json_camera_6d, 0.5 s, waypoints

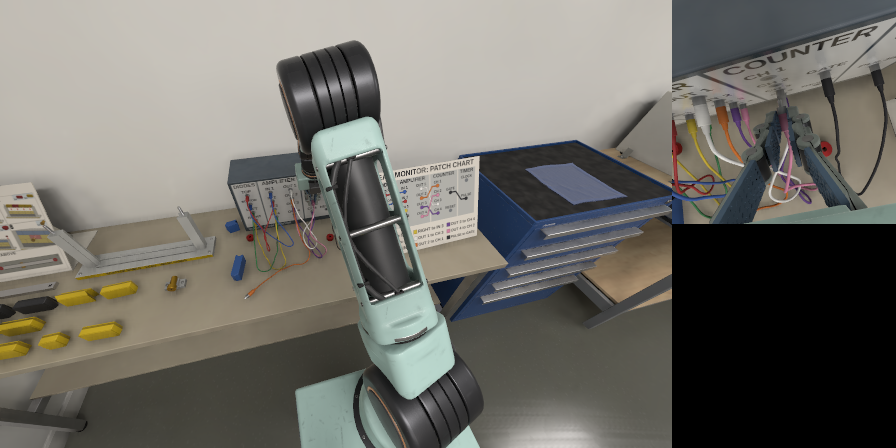R -83 -86 855, -9 39 92, 97 -16 16, 10. Base. Head -14 46. Camera 707, 0 -70 -72
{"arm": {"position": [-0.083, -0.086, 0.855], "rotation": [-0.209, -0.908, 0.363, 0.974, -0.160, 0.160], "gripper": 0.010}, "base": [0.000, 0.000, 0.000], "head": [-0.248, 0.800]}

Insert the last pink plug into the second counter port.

{"arm": {"position": [-0.089, -0.104, 0.871], "rotation": [-0.206, -0.910, 0.358, 0.975, -0.159, 0.156], "gripper": 0.001}, "base": [0.000, 0.000, 0.000], "head": [-0.248, 0.785]}
